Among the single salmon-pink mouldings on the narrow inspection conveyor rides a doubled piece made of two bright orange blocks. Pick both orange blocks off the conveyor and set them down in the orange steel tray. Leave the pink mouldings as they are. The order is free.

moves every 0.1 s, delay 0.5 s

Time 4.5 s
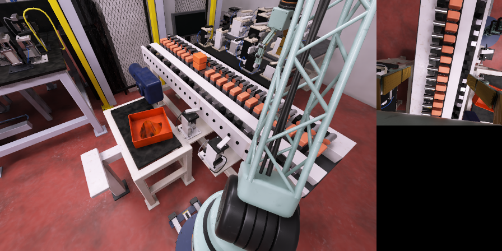C549 R612605465500600500417500444176e571473365

hold
B504500500
B515500500
B530499500
B543499500
B551499500
B554499500
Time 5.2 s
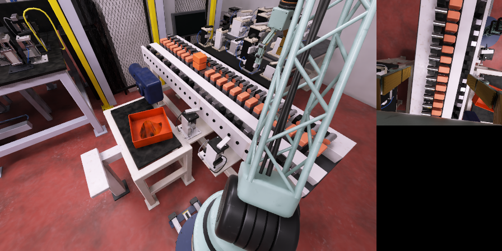C549 R612605465500600500417500444176e571473365

B552499500
B545499500
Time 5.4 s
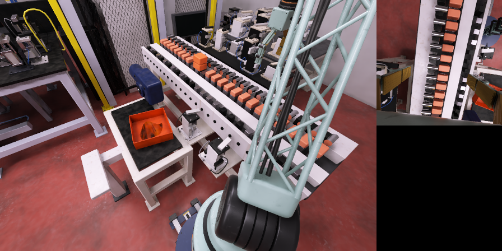C549 R612605465500600501417500444176e572473363

B535500500
B518500500
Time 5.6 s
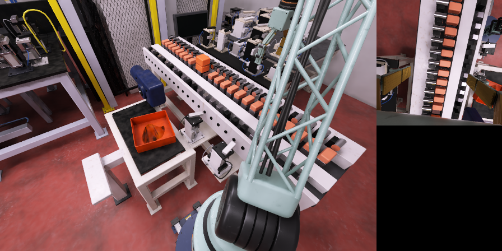C549 R612605465500600500417500444176e571473365

hold
hold
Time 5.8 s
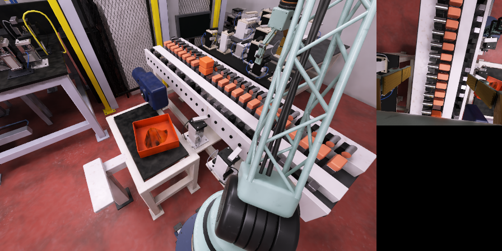C549 R612605465500600500417500444176e571473365

hold
hold
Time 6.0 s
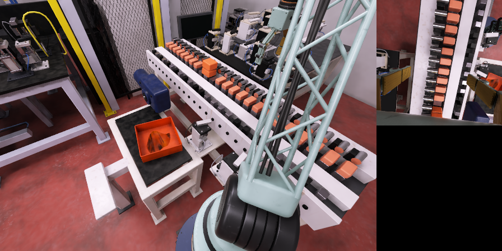C549 R612605465500600500417500444176e571473365

hold
hold
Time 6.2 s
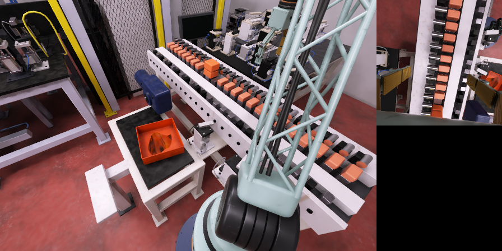C549 R612605465501600499417500444176e571473366

hold
R493501507500498500464
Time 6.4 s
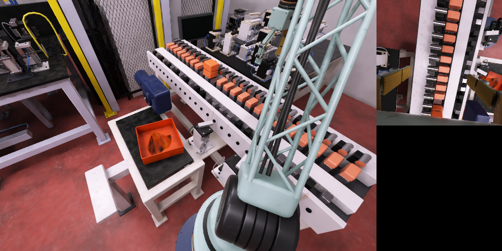C549 R612605465500600500417500444176e571473365

R485503516500495499500
R475506526499490498500
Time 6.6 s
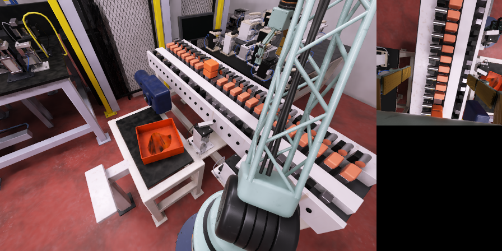C549 R612605465500600500417500444176e571473365

R469507532499486498500
R467507535500484498500
R468506533501483498500
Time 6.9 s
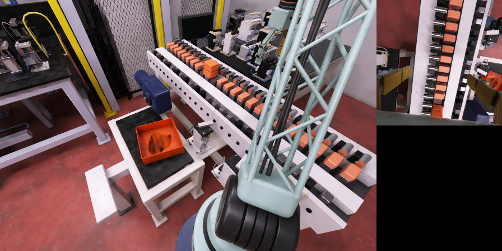C549 R611605466500600500417500443176e571473366

R470505531501483498500
R472506530501483498500
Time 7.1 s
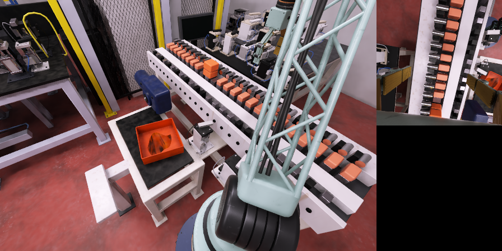C549 R607606470501600500421500439163e568476370

R473507528501482498500
R474505526501482498500
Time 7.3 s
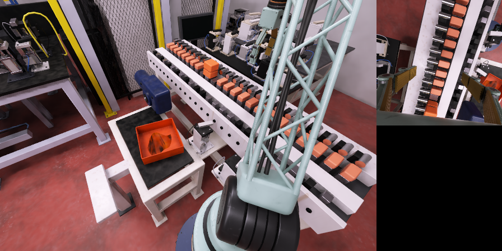C549 R598608479503600498431501428140e564480375

R475504526501483498500
R476506526501483498500
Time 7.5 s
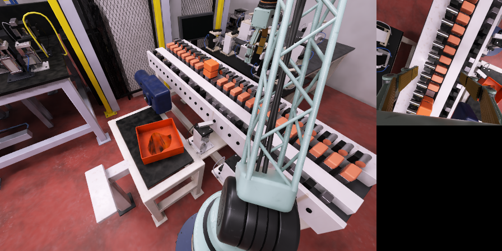C549 R593608485504600499438501421140e561483380

R476506526501483498500
R476506525501483498500
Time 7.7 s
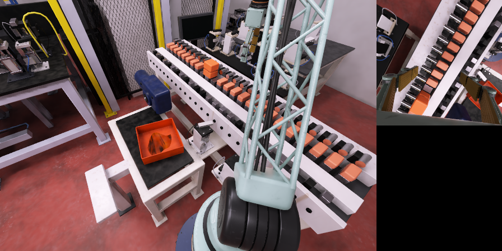C549 R587610491506600499449502414140e557487384

R476505525501483498500
R476506526501483498500
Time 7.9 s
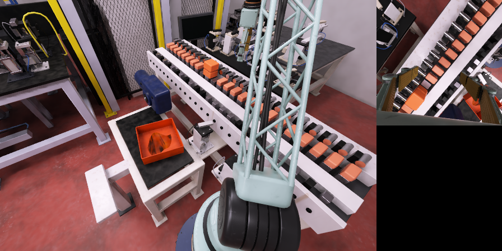C549 R582611497508600500462502408140e554490388

R475507527501483498500
R475508526501482498500
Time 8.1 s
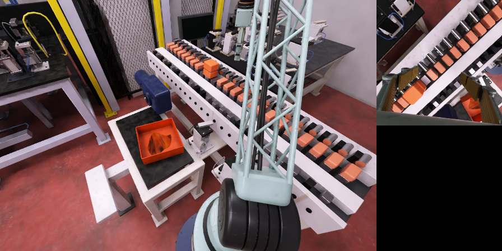C549 R576612503509600500474503403140e551493392

R474508527501482498500
R474509528501483498500
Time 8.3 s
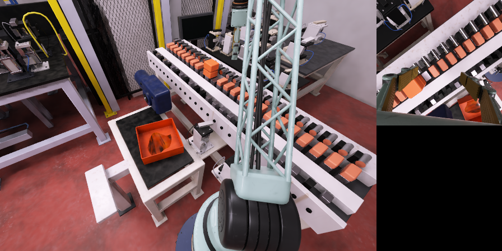C549 R571613508511599501487503401140e547497396

R472511531501483498500
R471513532501483498500
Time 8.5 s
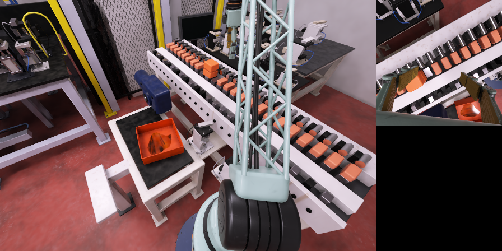C549 R566614514512599502501502400140e544502399

R470516534501484498500
R472520533501485498500
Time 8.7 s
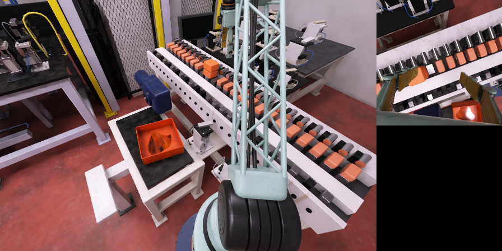C549 R560616520513599504515502401140e541506403

R481522526502489499500
R490519516502494499500
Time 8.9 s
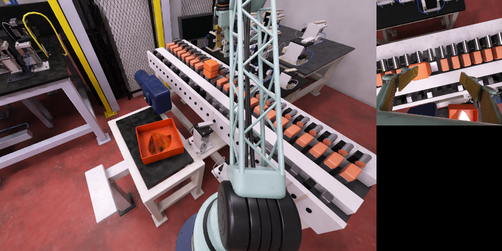C549 R554618526514599505528501404140e537513408

R497510507502497500500
R499504503
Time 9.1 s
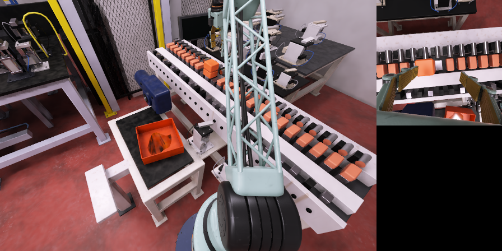C549 R548621534514599506540500408140e533522413

hold
hold
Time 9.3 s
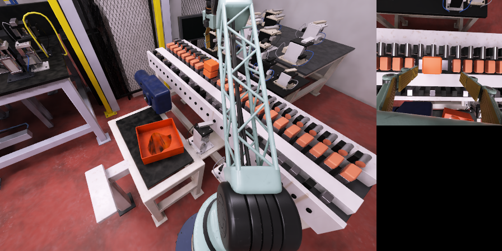C549 R542625540515599507550499413140e530531417

R502510501
R504521504
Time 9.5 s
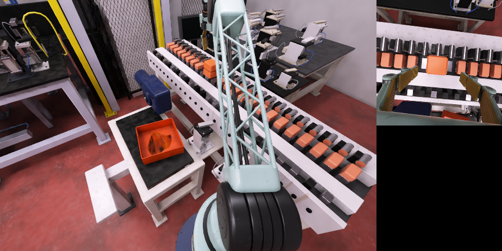C549 R541629543516598508553498415140e529533418

R506536507500499500500
R507543507500498500500
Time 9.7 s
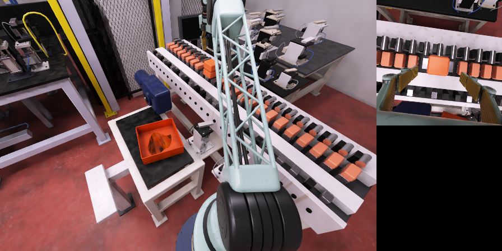C549 R541629543515598509553499416140e530533418

R507543507
R507538507
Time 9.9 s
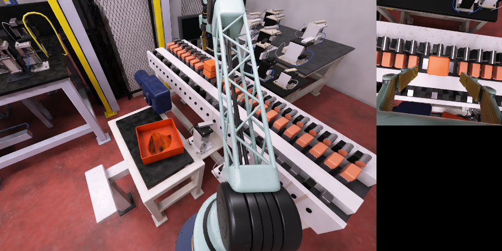C549 R541629543515598509553500415140e530533418

R505529505
R503519504
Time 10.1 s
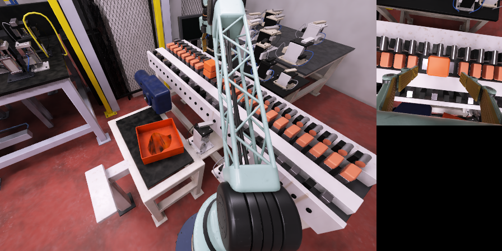C549 R542635544515598509554500416140e531538420

R501509502
hold
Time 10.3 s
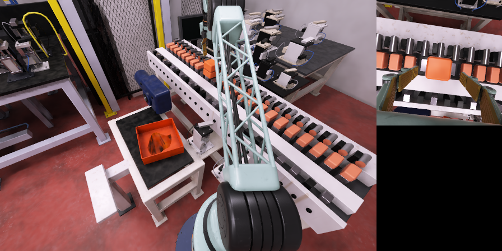C549 R543645546515598509555499416140e532543423

hold
hold
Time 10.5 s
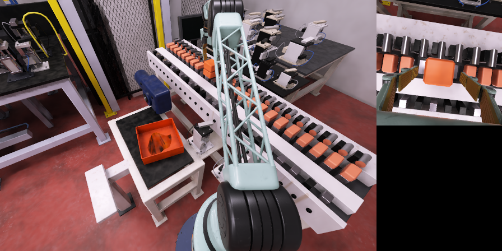C549 R545653547515599509555499416140e532548424

R500500500500500500460
R500500500500500500460
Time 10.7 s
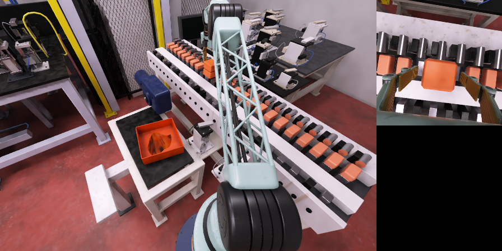C549 R545657548515598509555499416140e533549425

R500500500500500500460
R500500500500500500460
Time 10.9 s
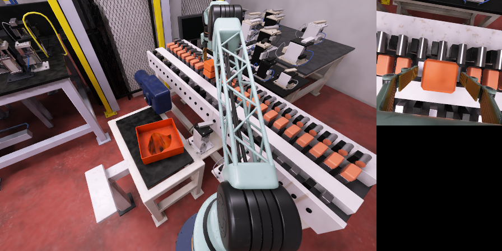C549 R545657548515598509555500416140e533549425

R500500500500500500460
R500500500500500500460
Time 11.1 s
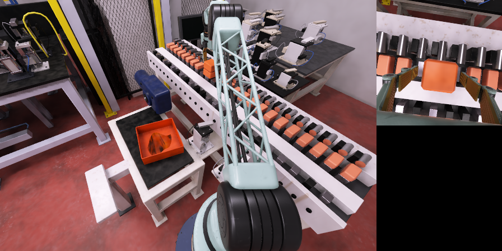C549 R545657548515598510555500416140e533549424

R500500501500500500460
R500500501501500500490
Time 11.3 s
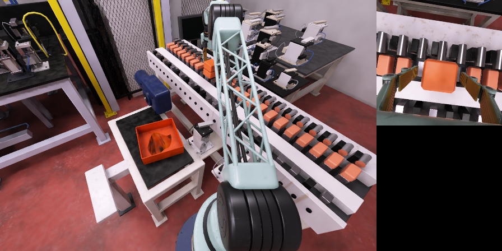C549 R545657548515598509555500416131e533549424

R500499500501500500490
R500490500500500500490
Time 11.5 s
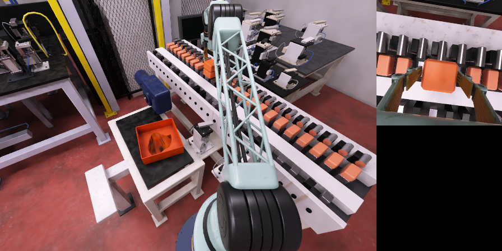C549 R545657548515598509555500416103e533549424

R498479498
R491467488
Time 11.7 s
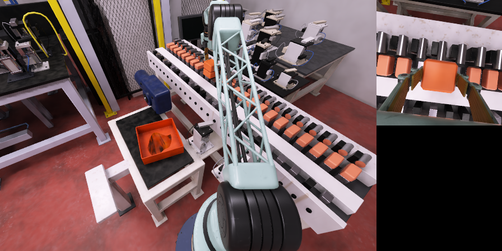C549 R545657548515598509555500416099e532549425

R483462475
R476470464
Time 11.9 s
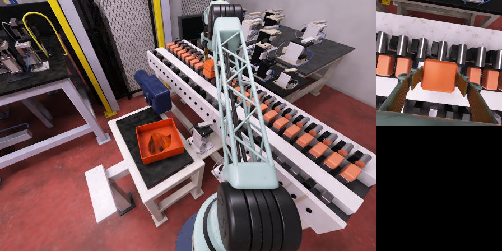C549 R545657548515598510555500416099e532548424

R472482456
R470494454
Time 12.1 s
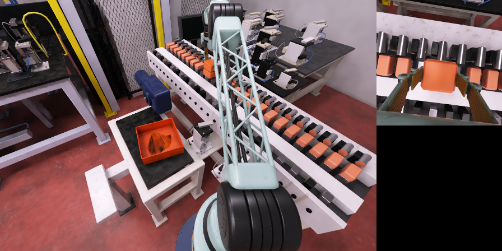C549 R545655548515598509555500416099e532547423

R469497453497502501500
R469499454497503501500
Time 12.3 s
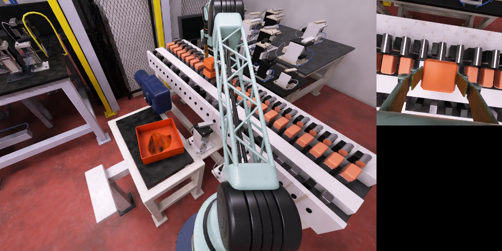C549 R543648544515598510555500416099e530535419

R469500454
R470500454497502500500
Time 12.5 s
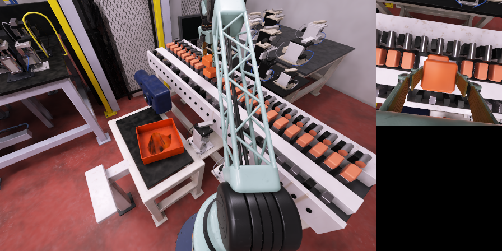C549 R535643534516598512555501417099e527521412

R470500454497503501500
R469500455498504501500
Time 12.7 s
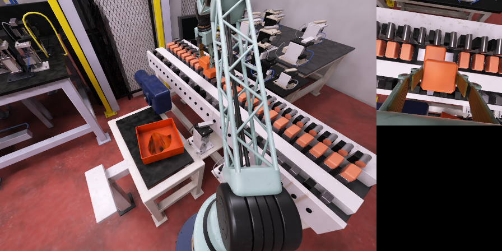C549 R530642526516598512555502416099e523511406

R469500454
R469501454497503500500
